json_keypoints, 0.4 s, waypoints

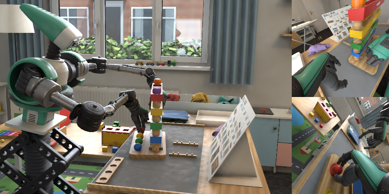R 455 152 53, 28 -3 -96, 10 100 0, 30, tips 15 21 124, 24 68 126, 6 66 125, -10 42 58, -21 41 53. L 509 319 132, -19 -35 -92, -89 46 0, 32, tips 14 -14 124, 15 -80 125, 6 -44 74, -10 -40 66, -21 -39 59. Base. Camera 731 -1541 549, -14 97 -19, 99 15 1
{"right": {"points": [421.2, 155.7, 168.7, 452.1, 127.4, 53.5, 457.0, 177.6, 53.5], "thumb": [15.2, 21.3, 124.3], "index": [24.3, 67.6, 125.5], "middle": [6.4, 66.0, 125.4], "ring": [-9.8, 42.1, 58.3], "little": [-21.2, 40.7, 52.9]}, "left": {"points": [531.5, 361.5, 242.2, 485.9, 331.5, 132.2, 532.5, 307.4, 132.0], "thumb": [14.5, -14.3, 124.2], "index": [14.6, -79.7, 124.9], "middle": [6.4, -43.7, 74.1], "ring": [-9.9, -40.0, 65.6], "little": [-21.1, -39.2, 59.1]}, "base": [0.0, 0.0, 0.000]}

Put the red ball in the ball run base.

{"right": {"points": [421.7, 155.8, 164.2, 453.4, 135.2, 49.0, 456.8, 170.1, 49.0], "thumb": [15.2, 28.2, 123.5], "index": [23.1, 65.3, 125.0], "middle": [6.2, 61.2, 123.4], "ring": [-9.9, 42.1, 57.6], "little": [-21.3, 41.3, 52.4]}, "left": {"points": [531.6, 361.4, 242.4, 486.0, 331.5, 132.4, 532.7, 307.3, 132.2], "thumb": [14.4, -14.2, 124.2], "index": [14.5, -79.7, 124.9], "middle": [6.5, -43.8, 74.0], "ring": [-9.9, -40.0, 65.7], "little": [-21.0, -39.3, 58.8]}, "base": [0.0, -0.1, 0.000]}
